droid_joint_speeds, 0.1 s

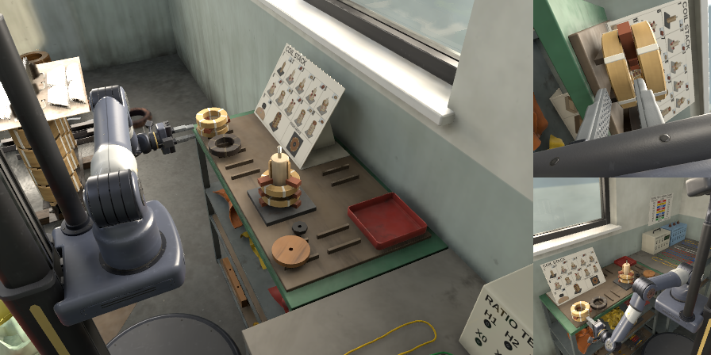R joints -83 87 52 -95 85 48, 348 559 40, 100 0 0, 0 1 100, 29. Torso joints 531. Base. Camera 119 -799 881, 28 73 -62, 92 -39 -4

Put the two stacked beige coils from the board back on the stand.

[0.07, 0.02, -0.04, -0.05, -0.05, -0.02, 0.74, 0.000, 0.000, 0.000, 0.00]
